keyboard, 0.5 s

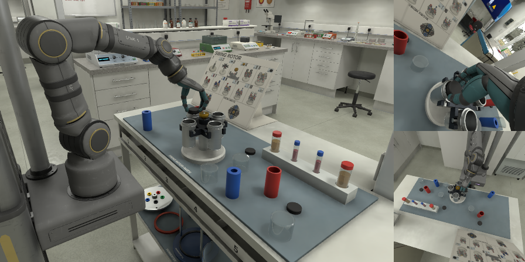R -9 306 852, -1 100 0, 99 1 15, 31, tips 13 18 105, 18 61 106, 3 60 105. Base. Camera 462, 0 42 91, 100 -1 0

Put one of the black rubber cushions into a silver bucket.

> s1 x1 thumb -1 -4 1 index 0 4 1 middle 0 1 0
